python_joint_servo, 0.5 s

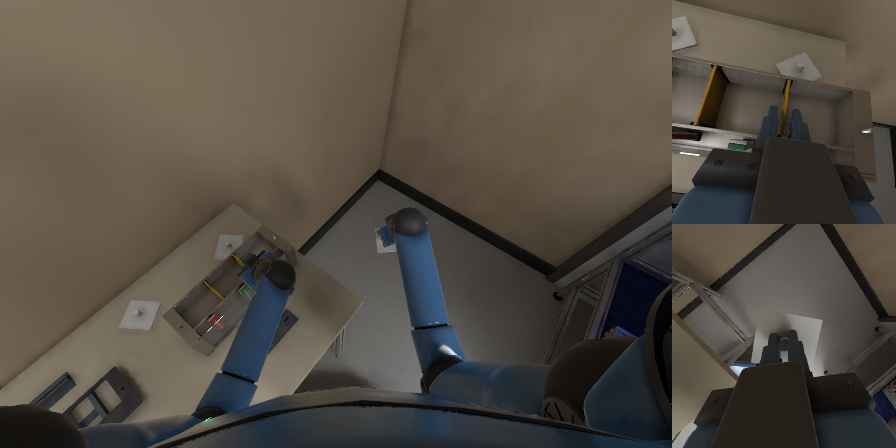R joints -1 3 102 -4 -80 -16, 549 -219 143, 42 -5 -91, 26 -95 18, 15. L joints -21 -2 93 -44 -74 73, 512 207 107, 50 52 -69, 72 -70 0, 20. Torso joints 845. Base. Camera 101 -8 908, 55 -6 -83, -10 -99 0
right.servo_j([-0.025, 0.060, 1.774, -0.066, -1.402, -0.282])
right.gripper.move(0.015)
left.servo_j([-0.371, -0.034, 1.618, -0.763, -1.295, 1.278])
left.gripper.move(0.020)
torso.move(0.845)
base.move(0.000, 0.000, 0.000)

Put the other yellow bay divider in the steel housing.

right.servo_j([-0.025, 0.058, 1.777, -0.066, -1.403, -0.283])
right.gripper.move(0.000)
left.servo_j([-0.416, -0.055, 1.694, -0.762, -1.369, 1.270])
